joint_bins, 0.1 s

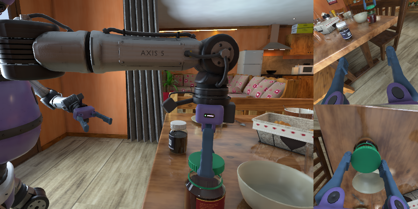R joints 67 76 -64 47 83 -89 -154, 411 -754 129, 0 0 -100, 83 56 0, 72. L joints 41 2 -82 95 -163 28 -155, 359 -256 86, 26 -91 -31, -96 -28 0, 100. Torso joints 228. Camera 119 -955 317, 60 77 -21, 79 -62 0

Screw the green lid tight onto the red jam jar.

126 127 128 127 128 130 132 157 128 128 128 128 128 128 128 255 128
